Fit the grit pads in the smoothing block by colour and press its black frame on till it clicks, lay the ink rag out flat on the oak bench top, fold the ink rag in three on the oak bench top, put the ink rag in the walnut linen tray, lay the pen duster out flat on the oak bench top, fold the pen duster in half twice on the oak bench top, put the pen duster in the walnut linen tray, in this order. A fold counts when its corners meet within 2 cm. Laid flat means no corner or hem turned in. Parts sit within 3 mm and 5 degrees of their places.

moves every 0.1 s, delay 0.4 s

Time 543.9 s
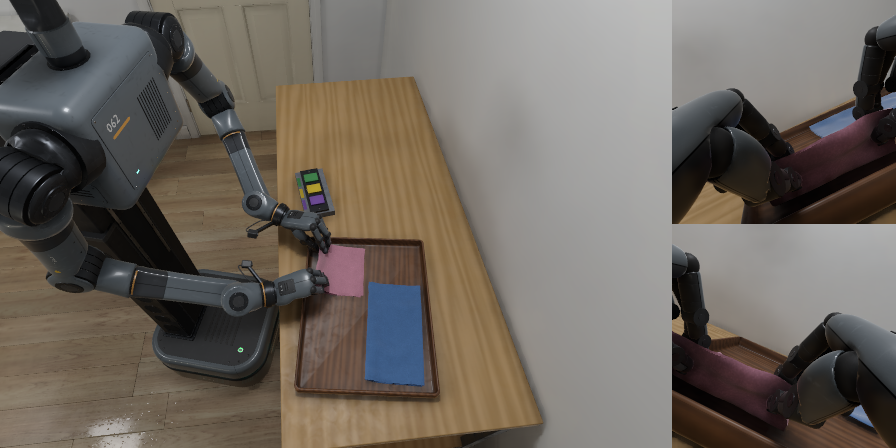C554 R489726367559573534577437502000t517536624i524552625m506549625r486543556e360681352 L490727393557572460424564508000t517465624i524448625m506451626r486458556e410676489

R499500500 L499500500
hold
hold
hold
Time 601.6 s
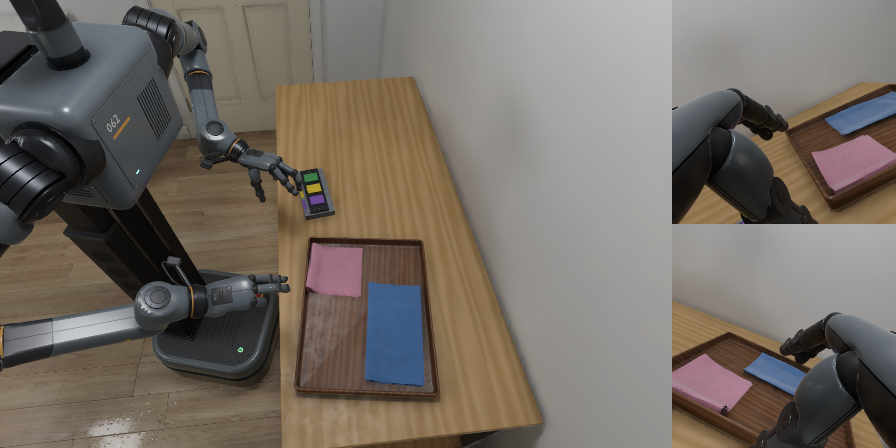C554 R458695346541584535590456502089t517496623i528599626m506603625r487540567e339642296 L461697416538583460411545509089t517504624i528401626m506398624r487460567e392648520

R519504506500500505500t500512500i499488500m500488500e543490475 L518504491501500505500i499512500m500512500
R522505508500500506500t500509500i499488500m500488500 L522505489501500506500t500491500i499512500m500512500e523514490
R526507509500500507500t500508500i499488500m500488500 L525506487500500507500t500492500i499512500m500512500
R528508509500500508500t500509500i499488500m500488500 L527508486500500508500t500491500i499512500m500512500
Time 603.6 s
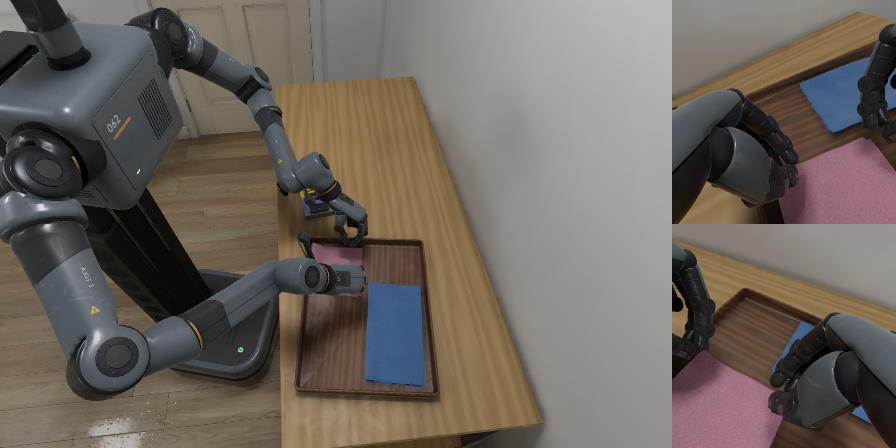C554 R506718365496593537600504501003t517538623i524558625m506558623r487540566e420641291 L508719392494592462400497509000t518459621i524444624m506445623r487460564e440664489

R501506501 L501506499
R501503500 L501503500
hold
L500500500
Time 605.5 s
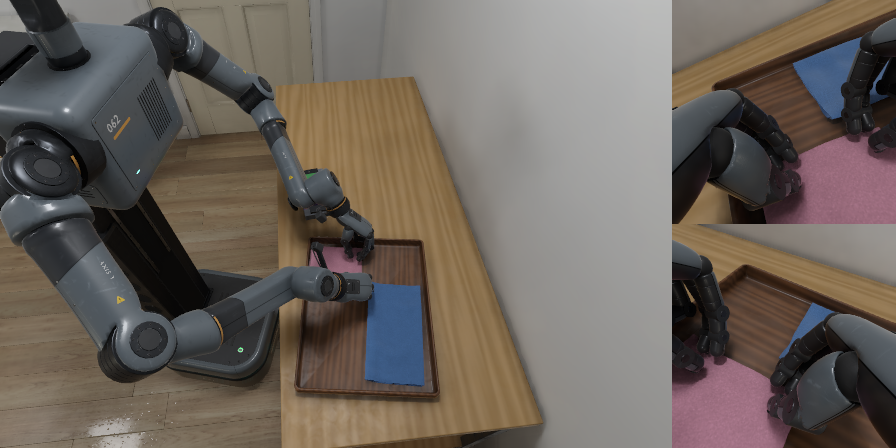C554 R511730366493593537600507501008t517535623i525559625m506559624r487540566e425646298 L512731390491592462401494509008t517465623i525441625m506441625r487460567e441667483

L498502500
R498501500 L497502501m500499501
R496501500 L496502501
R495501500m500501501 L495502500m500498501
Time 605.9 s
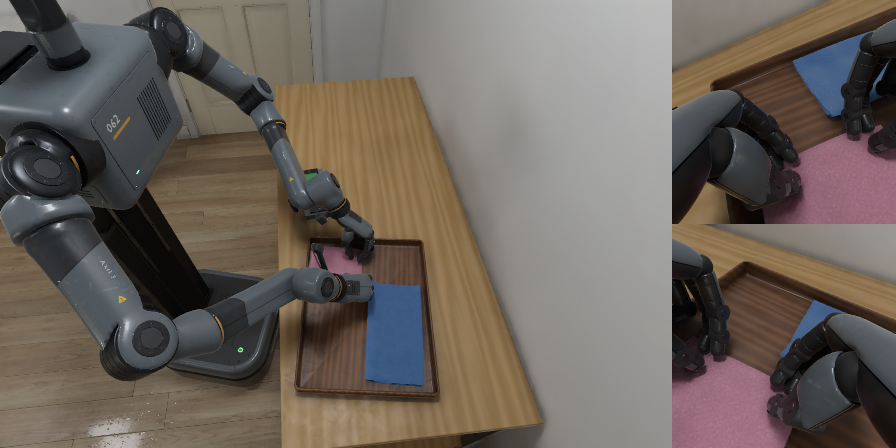C554 R511732367493593537600507501008t517535623i525559625m506559624r487540566e425647299 L512732390492592462401495509007t517465623i525441625m506442624r487460567e441667482

R495501500 L494502500
R494501500 L494502501
R494501500 L494502501
R494501500 L493503501
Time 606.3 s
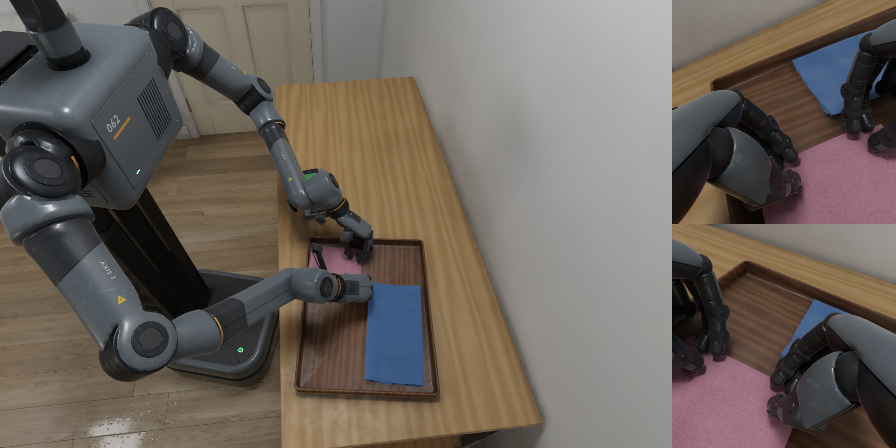C554 R510732367493593537600506501008t517535623i525559625m506559624r487540566e424647299 L511732390492592462401495509008t517465623i525441625m506441624r487460567e440667482

R494501500 L493503501
R494501501 L493502501
R495501500 L494502501
R497502500
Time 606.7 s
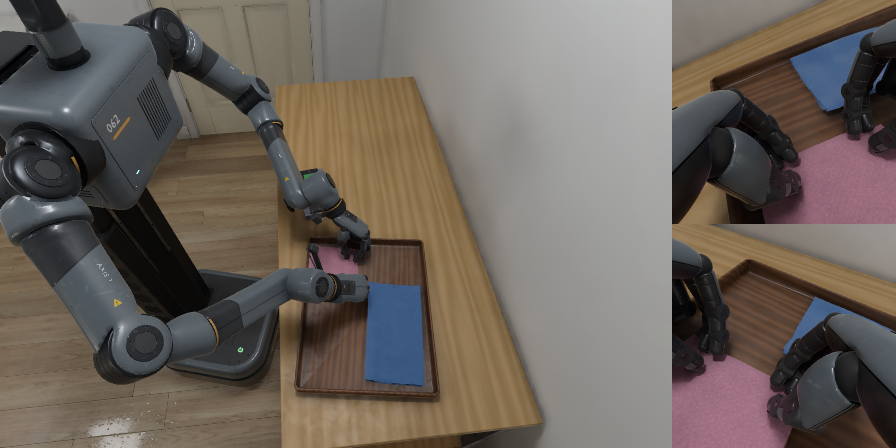C554 R508732367494593537600506501008t517535623i525559625m506559625r487540566e422648297 L509732390492592462401495509008t517465623i525441625m506440624r487460567e439668483

R498502500 L498503500
Lm500500501
hold
hold
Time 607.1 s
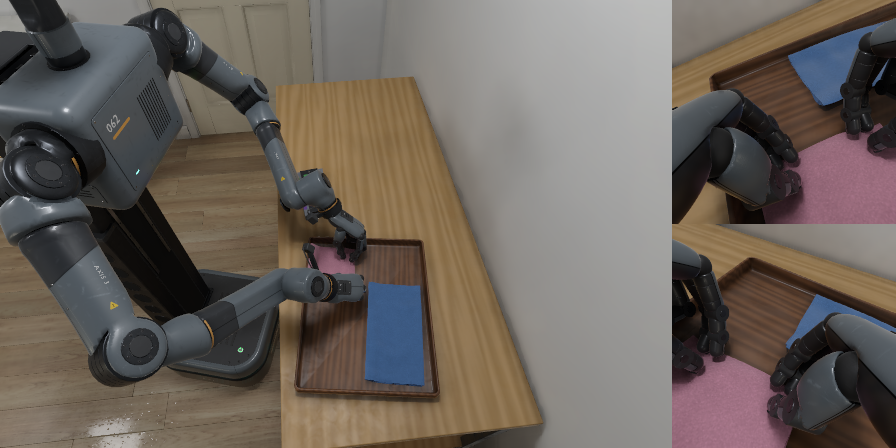C554 R505732367494593537600506501008t517535623i525559625m506559625r487540566e420648296 L506732390492592462401495509008t517465623i525441625m506440624r487460567e437668484

R499502500500500499500 L498503501500500499500
R498502501500500497500 L498503501500500497500
R498502501500500494500 L497503501499500494500e491504502
R497502501500500492500 L496503501499500491500m500499501
R497503501500500491500 L496504501499500489500
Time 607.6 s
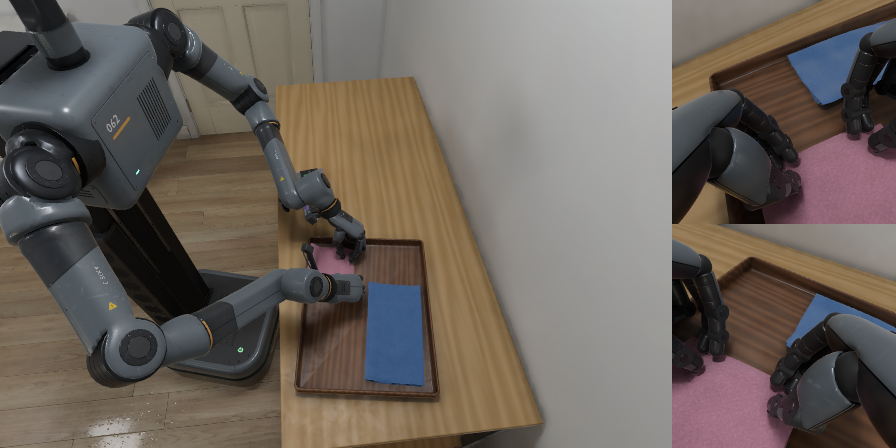C554 R505732367494593537600506501008t517535623i525559625m506559625r487540566e420648296 L506732390492592462401495509008t517465623i525441625m506441625r487460567e437668484

R497503500499500490500m500501500 L497504501500500489500
R497503501500501491500 L497504500500500490500
R497503500500501492500 L497504500499500492500
R498502500500500494500 L498504500499500495500
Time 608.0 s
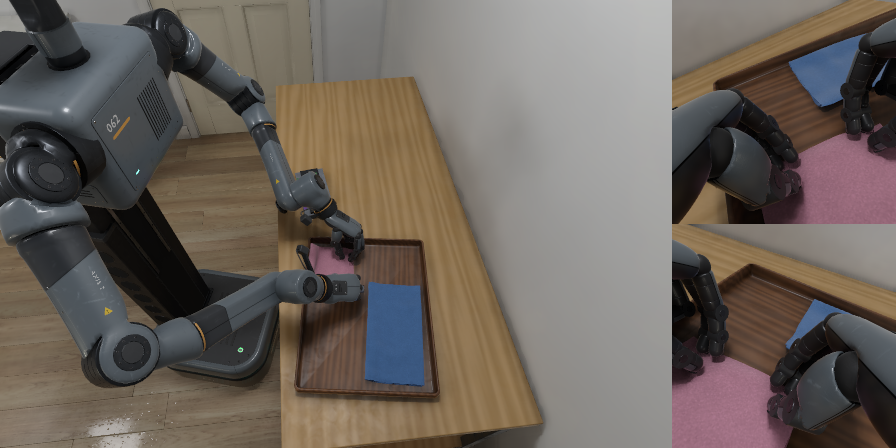C554 R505732367501593537600498501008t517535623i525559625m506559625r487540566e415653297 L505733390500592462400504509008t517465623i525441625m506441625r487460567e433670485

L499504500500500497500
R501503500500500499500t500498501 L500503500
R502503500m500499500 L502503500t499502501
R503502500 L503503500
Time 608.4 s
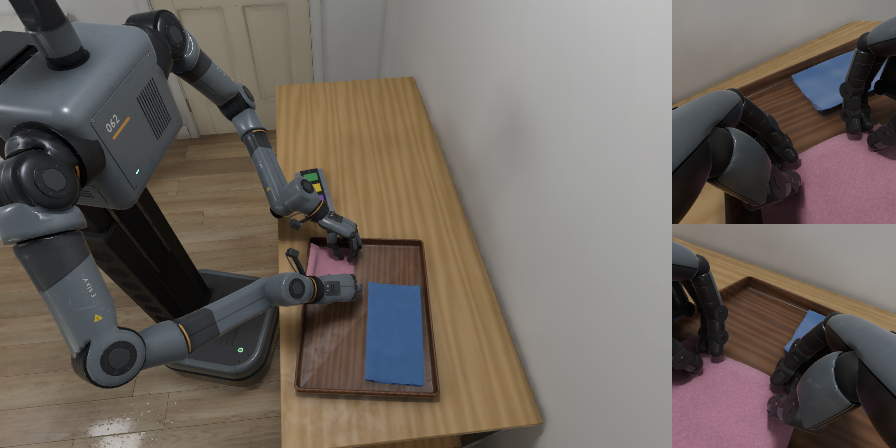C554 R504732367514592536599485501008t517535623i525559625m506560624r487540566e405661299 L505733390514591461402519509008t517465623i525441625m506441625r487460567e426674484

R504503500t500497501 L504503500m500500499
R506503500 L506504500t499502501
R507503500 L507504500
R508503500 L508504500500499500500
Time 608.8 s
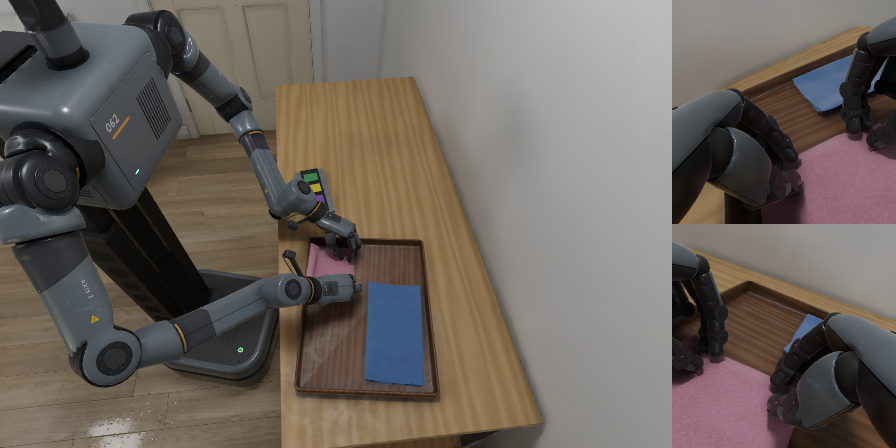C554 R504732367516592536598482501007t517536623i525559625m506560625r487540566e403663300 L505733390517591461403522509007t517464623i525441625m506440625r487460567e425675483

R508503500 L509504500t498502500e506499498
R509503499t498499500 L509504500
R509503499 L509504501t498503500
R509503499 L509504501
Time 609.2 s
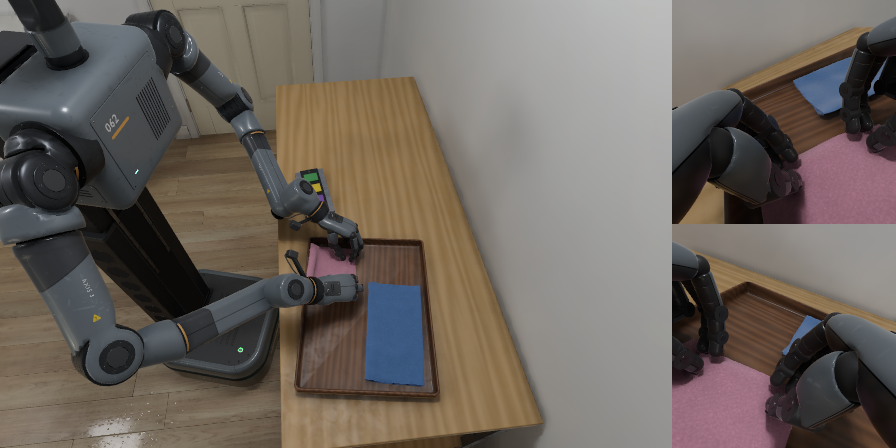C554 R506732367516592536598482501009t518534624i525559625m506559625r487540566e405662301 L506733390516591461403522509008t517465624i525441625m506441624r487460567e426674483

R508503499 L509504501
R508503499t498500500e506498502 L508504501
R507503500 L508504501
R506503500 L506504500t498501500
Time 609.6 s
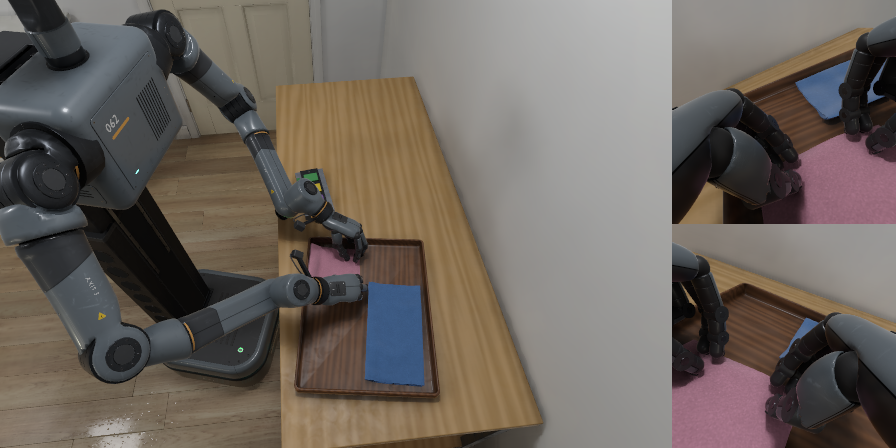C554 R509732367516592536598482501009t518534624i525559625m506559625r487540566e408662301 L509733390517591461403522509008t517466624i525441625m506440624r487460567e428674482

R505503500 L504504500
L503504501
hold
Lt498501501
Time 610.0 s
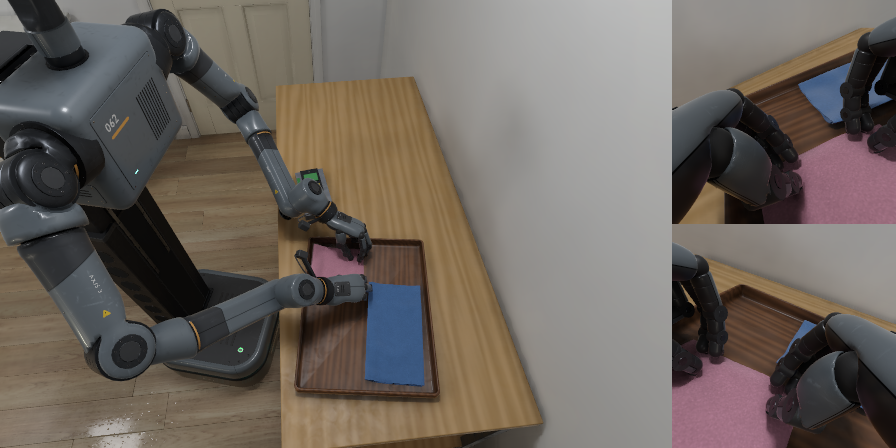C554 R511732366516592536598482501009t517534624i525559625m506559625r487540566e410661302 L512733390517591461403522509009t517466624i525441625m506440624r487460567e430673481

hold
hold
hold
Rt499500499 Lt497502500
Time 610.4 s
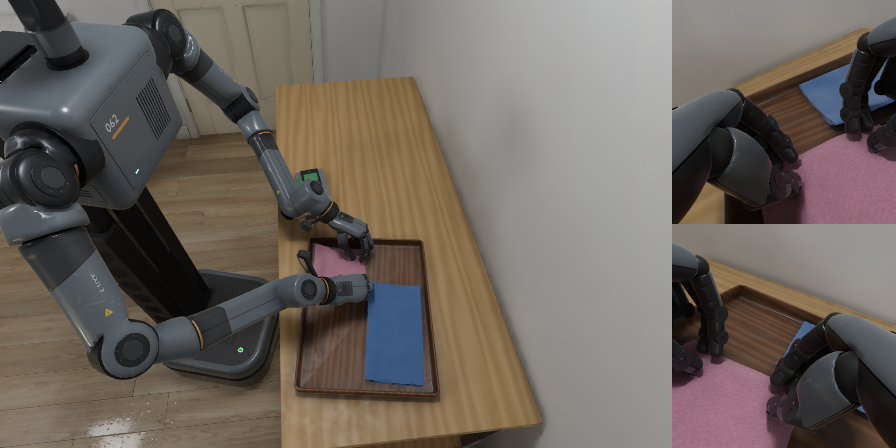C554 R512732366516592536598482501008t517534624i525559625m506559625r487540566e411661302 L513733390517591461403522509008t517466624i525441625m506440624r487460567e430673481

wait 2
R501502500
R501501500t499498501 L501503501
R501499500t500501500i500498499m500498499 L501501501
R501496500t501506499i500496499m500496499r500500498 L501498501
R501492500t501508498i500496499m500496498r500500497 L500493500
R499488499t500499501i500502501m500502501r500500501 L499488501t500502500
R497485497r500500502 L497484504t502500500
R495483494 L495482508t502499500
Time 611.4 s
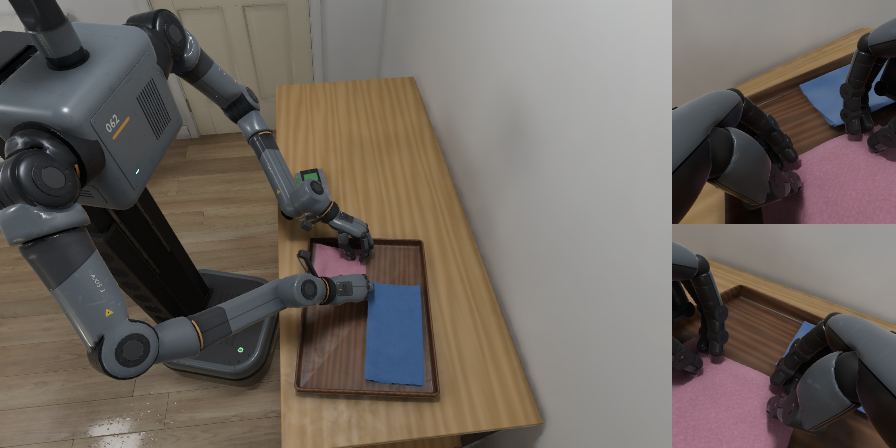C554 R512732366516592536598482501008t517534623i525559624m506559624r487540566e411661302 L513733390517591461403522509008t516465624i525441625m506440624r487460567e430673481

R493483491 L493483510
R491483488499500499500t500499500 L492484513t501499500e498492518
R489485486497499498500 L490485516503500498500
R487486484495497496500 L488485517505501496500
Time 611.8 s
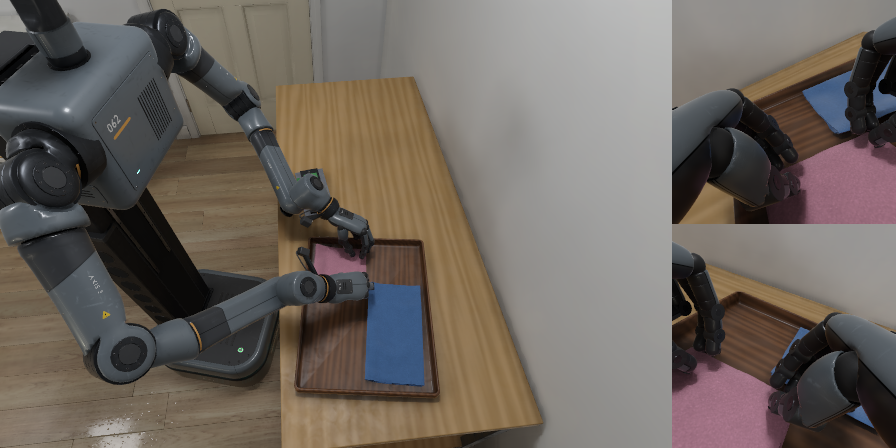C554 R512728366516592536598482501005t517537623i524558625m506558624r487540566e411658299 L513728391517591461403522509010t515467624i525441625m506440624r487460567e431672483

R485488482493496495500 L487487519507501495500
R484489482492496494500 L486488519508500494500
R484490483492496494500e482489488 L486490518509500494500
R484491484492496494500 L486490517509500494500
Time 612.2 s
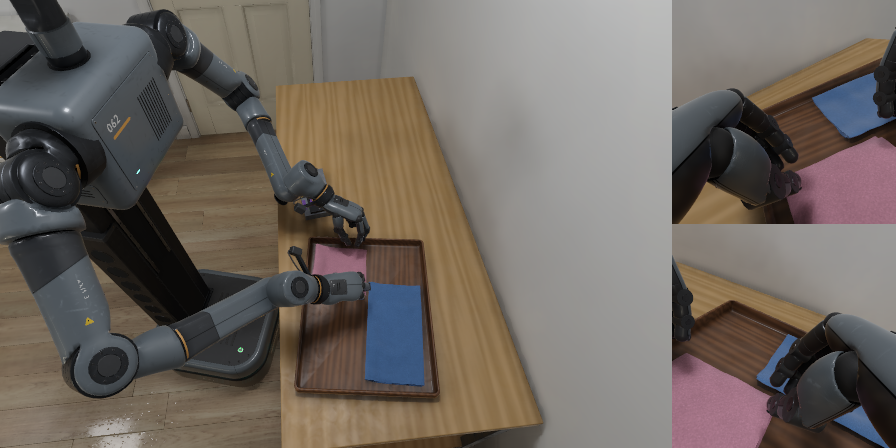C554 R508720361518592534598481502008t517535624i525559625m506559625r487540567e407653293 L509721396518591463403523509009t517466624i525441625m506440624r487460567e429669491

R484492485491496494500 L485491517508500494500e492492514
R483493487492496494500 L484492515508501495500
R484494488493496494500 L485493514507501495500
R485495489494497495500 L487494512506500495500
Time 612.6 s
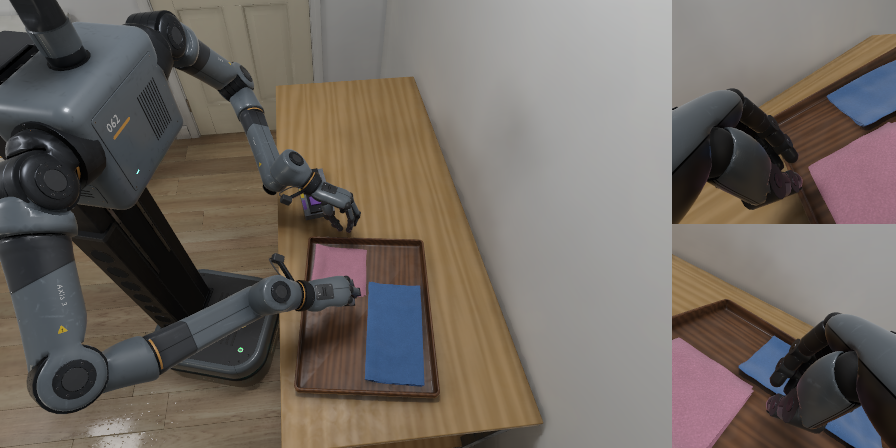C554 R502715353524594525596473510008t517535624i525559625m506559625r487540567e399649287 L504716405525593473405530513009t517466624i525441625m506440624r487460567e424666498

R487496490495498496500 L489496510505500496500
R490498493496498497500 L492497507504500498500
R494499495497498498500 L494499506503500499500
R496499497498499499500 L496500504502500499500
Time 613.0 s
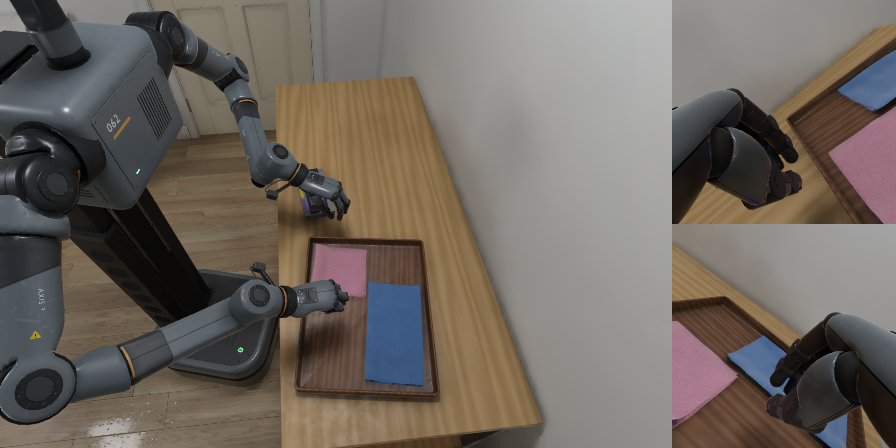C554 R496712346532594515592466519008t517535624i525559625m506559625r487540567e390646284 L497712412533593484408536517009t517466624i525441625m506440624r487460567e420663504

L498500502501500499500
hold
hold
hold
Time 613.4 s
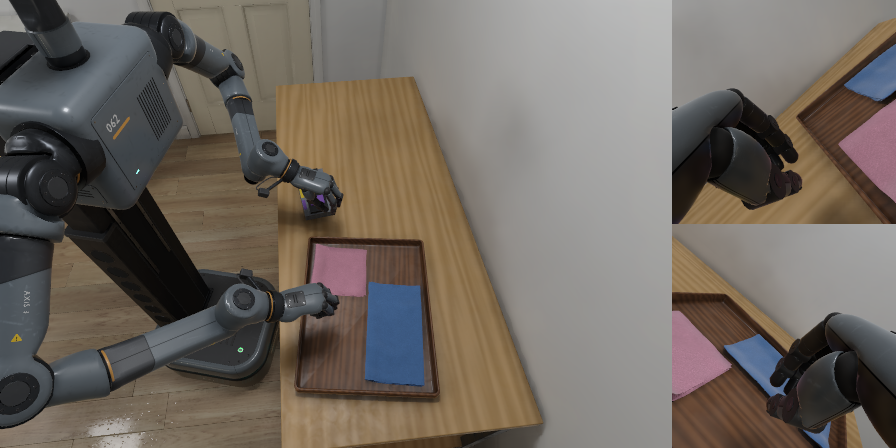C554 R491710342536593510589463524008t517535624i525559625m506559625r487540567e384645283 L493710416537592490410538519009t517466624i525441625m506440624r487460567e417662506

R501500501 L501500499
R503500503501501501500 L503500497499500502500
R506501505502501503500 L505500494498500503500
R509501508503501504500 L509500491497500504500
R513502510504502506500 L512501488496499506500
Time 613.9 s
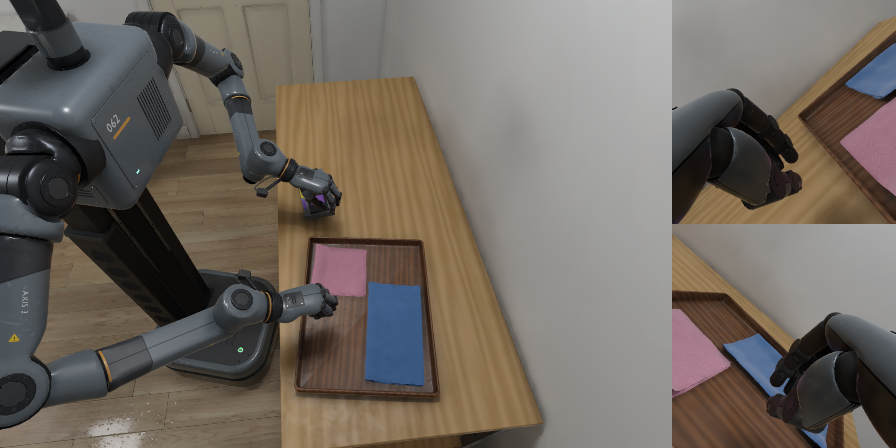C554 R491710342536593510589463525008t517535624i525559625m506559625r487540567e383644283 L493710416538592491410539520009t517466624i525441625m506440624r487460567e417662507

R516503514506504508500 L515503485495499508500e516504488
R518504516507504509500 L517504482494499509500
R520505518508504510500 L518505480492499510500
R522506518508505511500 L518507480492499511500
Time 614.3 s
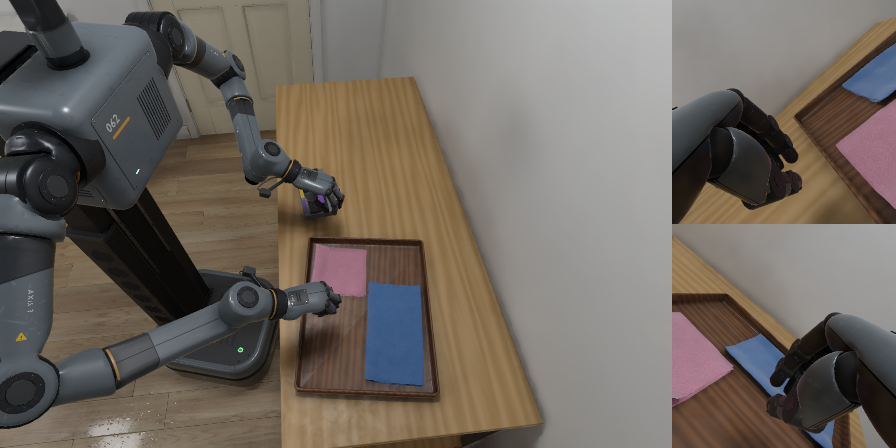C554 R493711344533594512591465523008t517535624i525559625m506559625r487540567e388644283 L495711414534593488408536519009t517466624i525441625m506440624r487460567e419663505

R522508519508505511500e535498510 L519509481492499511500
R521510518508505511500 L519510480492499511500
R521511517508504510500 L519513481492499511500
R520513517508504510500 L518515482492499511500e518501482
